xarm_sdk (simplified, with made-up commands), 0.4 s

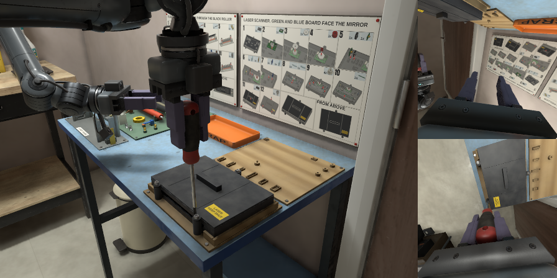R 218 -235 189, 0 0 -100, 100 -6 0, 32. L 317 54 162, 70 -71 0, 71 70 0, 44. Base. Camera -34 -605 385, 56 72 -41, 78 -63 -3
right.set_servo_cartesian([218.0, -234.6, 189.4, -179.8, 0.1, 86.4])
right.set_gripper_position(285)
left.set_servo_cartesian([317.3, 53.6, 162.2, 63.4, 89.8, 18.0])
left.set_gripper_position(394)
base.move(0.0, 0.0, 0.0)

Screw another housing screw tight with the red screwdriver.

right.set_servo_cartesian([213.9, -235.7, 189.2, -180.0, -0.2, 138.9])
right.set_gripper_position(1)
left.set_servo_cartesian([316.9, 53.6, 162.0, 60.4, 89.8, 15.0])
base.move(0.1, 0.0, 0.0)
